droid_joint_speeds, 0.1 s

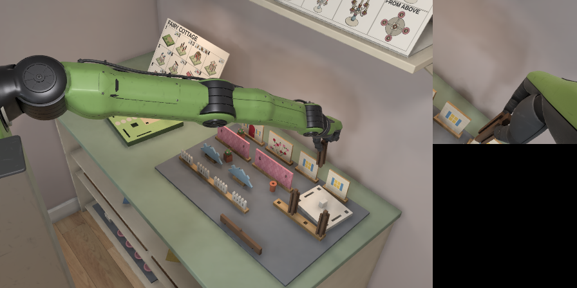R joints -52 73 23 21 125, 59 -877 1049, 5 -17 -98, 37 -91 18, 4, tips 15 33 124, 15 60 125, 7 44 63, -10 42 56. Torso joints 884. Base. Camera -676 -171 1859, 69 -33 -64, -43 -90 1

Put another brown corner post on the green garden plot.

[0.22, 0.05, 0.41, -0.92, -0.19, 1.00, 0.000, 0.000, 0.000, 0.000, 0.000, 0.000, 0.000, 0.000, 0.000, 0.000, 0.000, 0.000, -0.001, 0.000, 0.000, 0.00]
